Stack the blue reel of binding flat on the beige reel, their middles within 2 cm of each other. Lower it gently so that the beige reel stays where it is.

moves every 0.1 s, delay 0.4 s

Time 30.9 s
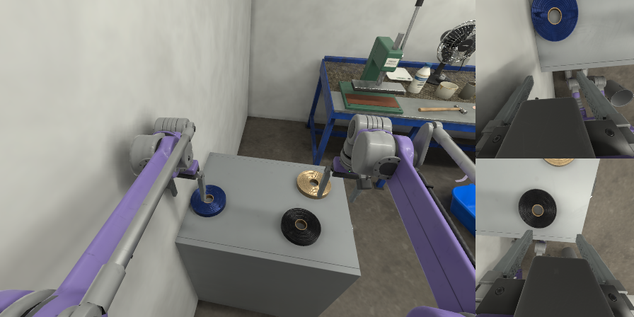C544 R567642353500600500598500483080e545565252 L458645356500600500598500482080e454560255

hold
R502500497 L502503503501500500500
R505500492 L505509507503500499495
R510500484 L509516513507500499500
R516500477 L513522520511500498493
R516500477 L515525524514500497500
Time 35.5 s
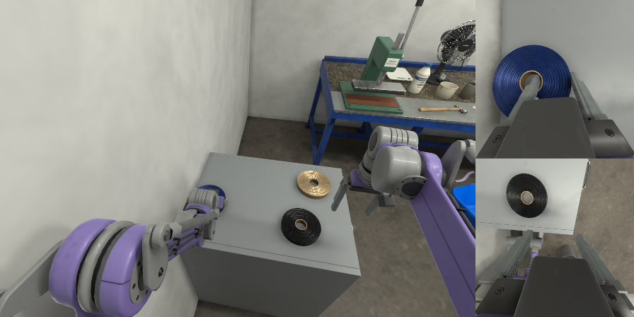C544 R575642342500600500598500482080e545561243 L476690384510581557598500482055e459571278

L505491501
hold
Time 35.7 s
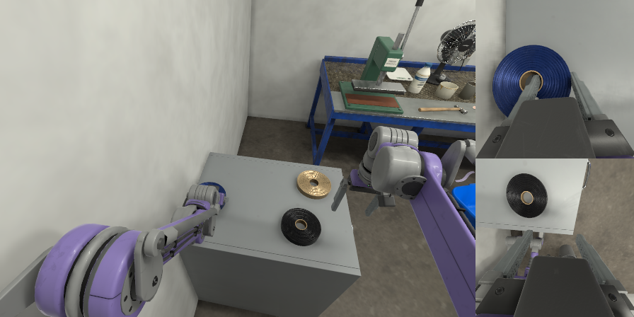C544 R575642342500600500598500482080e545561243 L477684385510581557598500482055e459569275

hold
hold
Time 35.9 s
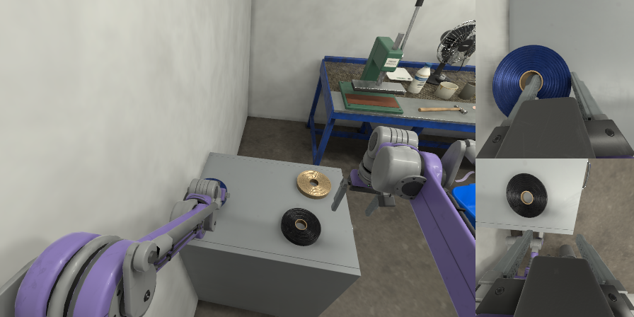C544 R575642342500600500598500482080e545561244 L479678385510581557598500482055e458566270

L508498501500502500500
L518496503500504500500
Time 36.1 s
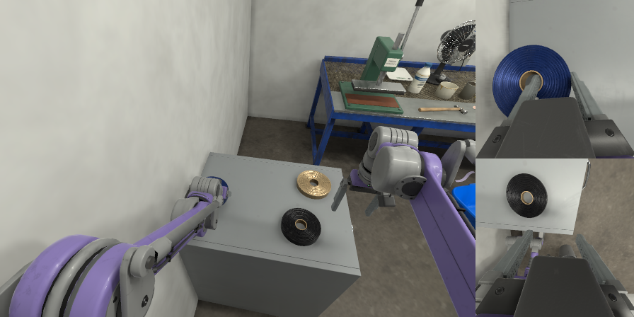C544 R575642342500600500598500482080e545561243 L480677385510581557598500482055e458566270

R501500500 L533495505500506501500
L546494507500509500500
L553494507501513500500
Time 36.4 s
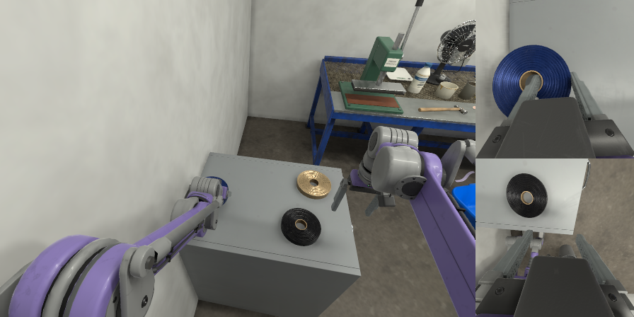C544 R575642342500600500598500482080e545561243 L480677385510581558598500482055e458566270

L556495507501515500500
L556496506500516500500
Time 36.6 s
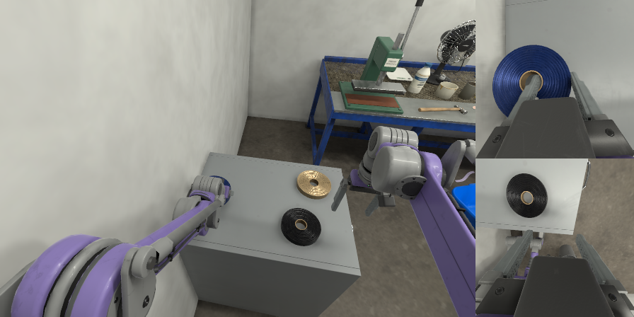C544 R575642342500600500598500482080e545561243 L485676386513581557598500478055e460567271

L556497506500517500500
L556498506500517500500
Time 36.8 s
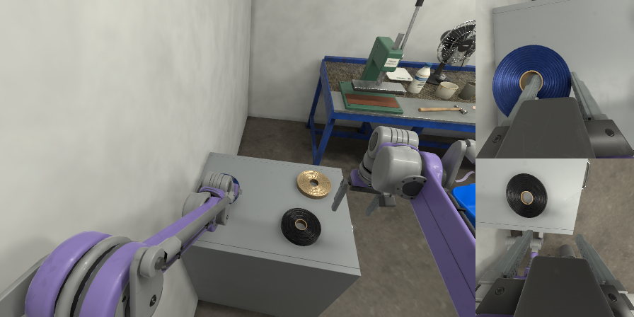C544 R575642342500600500598500482080e545561244 L496675387517581556596500471055e462568272

L556498507500517500500
L556499506500518499500
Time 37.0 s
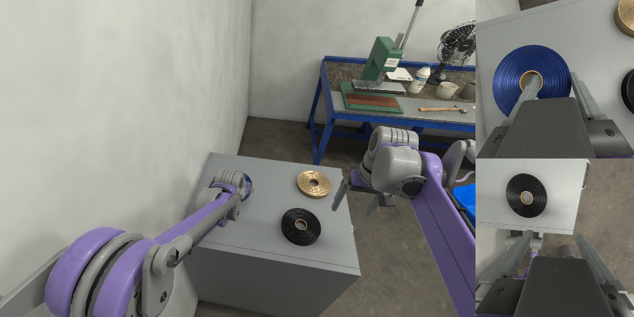C544 R575642342500600500598500482080e545561244 L508674389523581554592501460055e465570275

L555500506500517499500
L555501506501516500500
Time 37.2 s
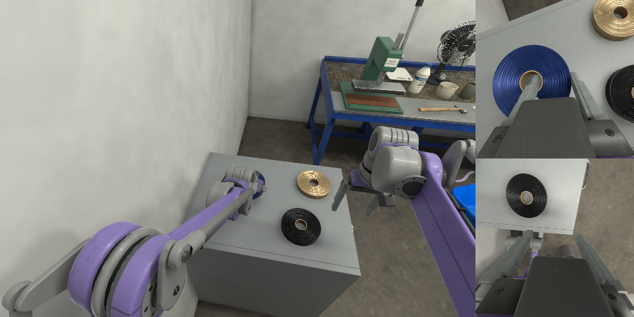C544 R575642342500600500598500482080e545561243 L520674390529581550586501449055e468573278

L555501506501515500500
L553502506500513500500
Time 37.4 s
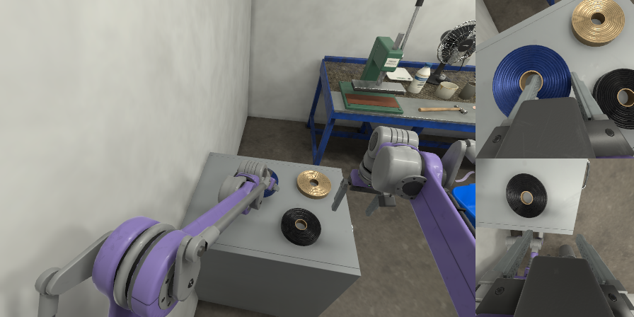C544 R575642342500600500598500482080e545561243 L532674392536582546578501438055e471577282

L549503507500511499500
L537503505501508499500
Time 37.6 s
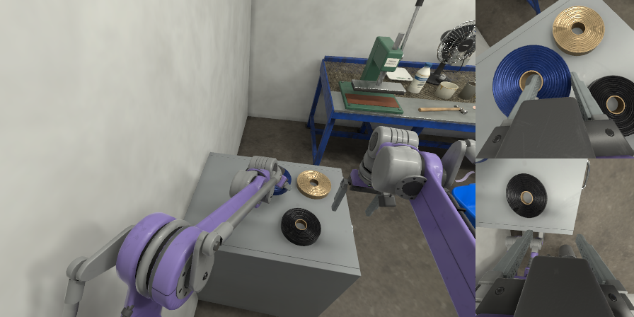C544 R575642342500600500598500482080e545561243 L544674393541581541570500429055e476581286

L524502502501505500500
L511500500
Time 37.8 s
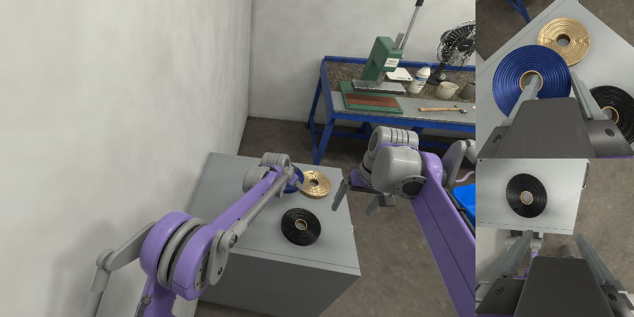C544 R575642342500600500598500482080e545561243 L553674394545581537563501423055e478584288

L503500500
hold
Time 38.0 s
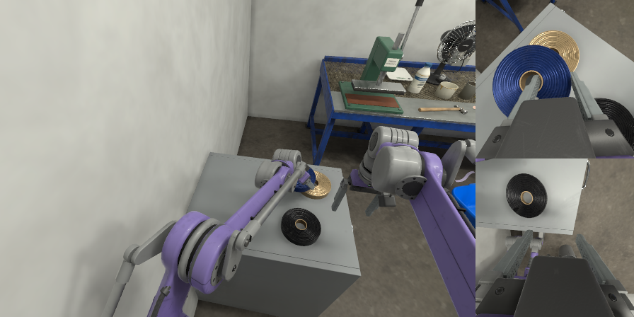C544 R575642342500600500598500482080e545561243 L564675396548582533557500417055e483591291

hold
hold
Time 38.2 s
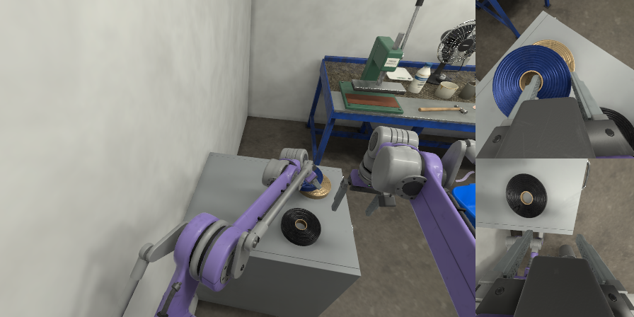C544 R575642342500600500598500482080e545561243 L570675396549581531553500415055e486595293

hold
L508500502500501500500
L517502503500503500500
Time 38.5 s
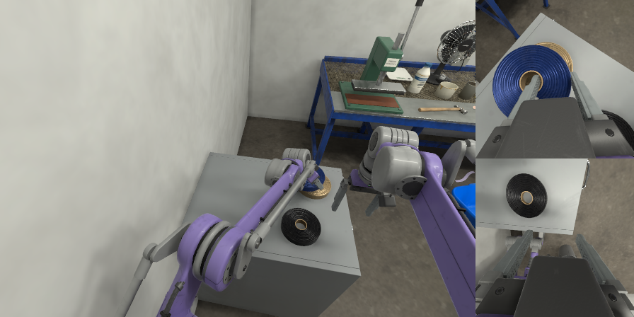C544 R575642342500600500598500482080e545561243 L571676396549581531553501415055e486595293

L523511503500504500500
L524519503501504500500
L516520502501503499500
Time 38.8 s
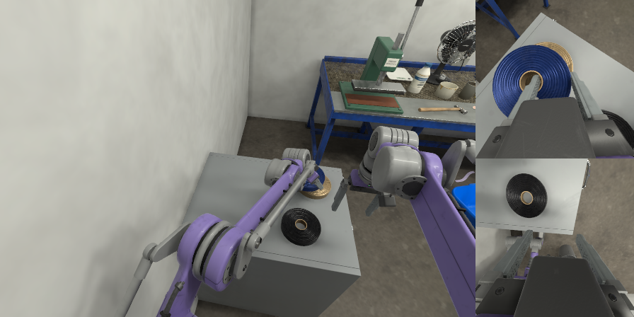C544 R575642342500600500598500482080e545561244 L572676397549581531552500415055e487596294

L505516501
L500511501500500500500
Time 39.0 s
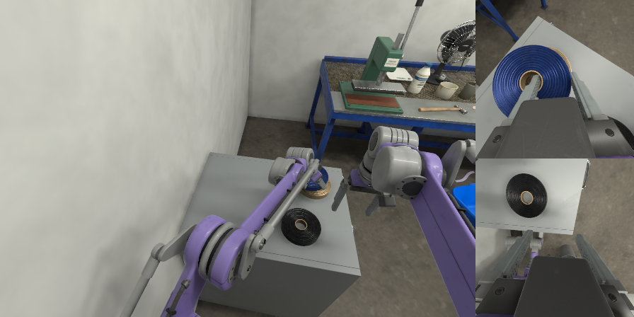C544 R575642342500600500598500482080e545561244 L576677397550581529550500414055e488599294

L500507500
R500500500
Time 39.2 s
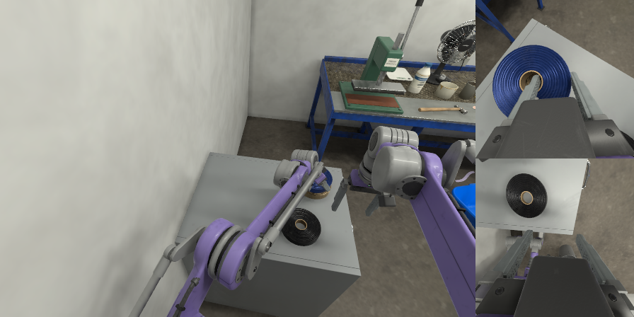C544 R575642342500600500598500482080e545561243 L581681398551581528548501412055e491605296

L500501500
hold
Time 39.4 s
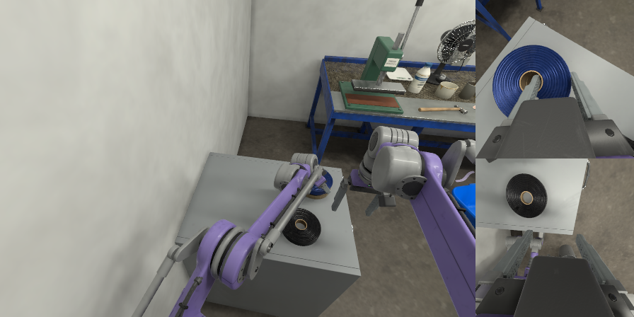C544 R575642342500600500598500482080e545561243 L581685398552581528547500412055e492607297

hold
L500501500500500500515
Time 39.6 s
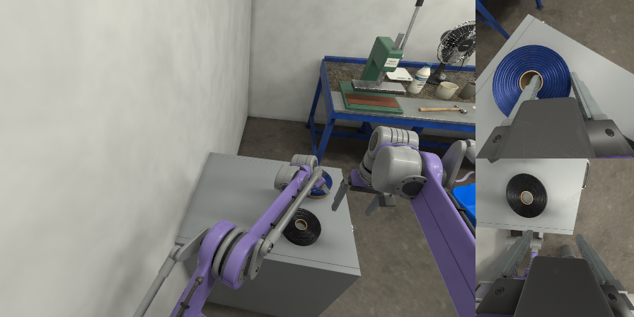C544 R575642342500600500598500482080e545561244 L581686398551581528547500412055e492608298

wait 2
L500501501
L500497500
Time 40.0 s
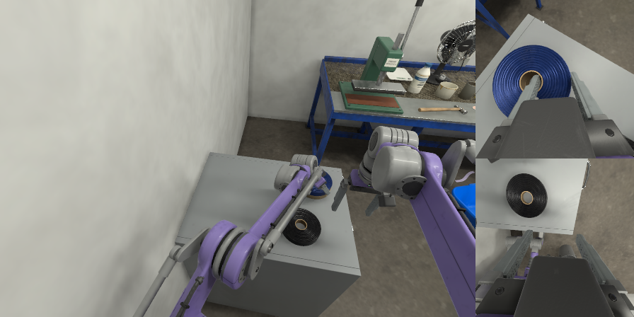C544 R575642342500600500598500482080e545561244 L581686398551581528547500412055e492608298

L500490500
L500483499
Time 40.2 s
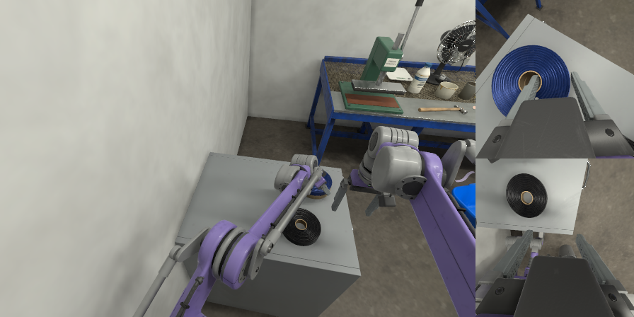C544 R575642342500600500598500482080e545561244 L581686398551581528547500412070e492608298

L500478499
L498471496500500500510
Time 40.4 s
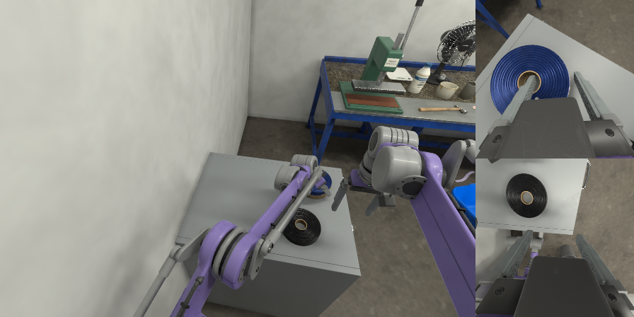C544 R575642342500600500598500482080e545561243 L581686398551581528547500412070e492609298

L493462491
L488460484
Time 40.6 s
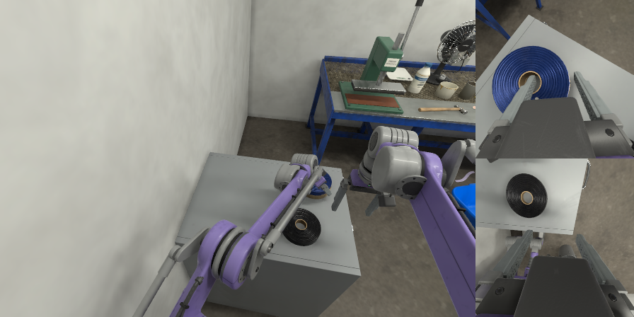C544 R575642342500600500598500482080e545561244 L581683398551581528547500412070e492607297

L484464479
L485473479
